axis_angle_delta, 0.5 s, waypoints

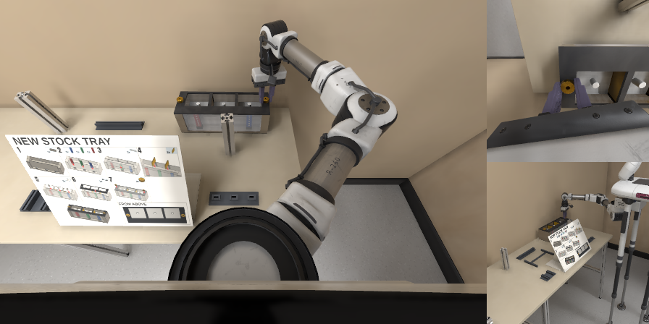R 841 -87 129, 0 0 -100, -22 98 0, 24. Base. Head 0 57. Camera 240 0 610, 54 0 -84, 0 -100 0

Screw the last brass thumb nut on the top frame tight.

position: 0.0 -0.1 0.0; rotation: 0.00 0.00 -1.00 27.8; gripper: 0.0
base: 0.0 0.0 0.0
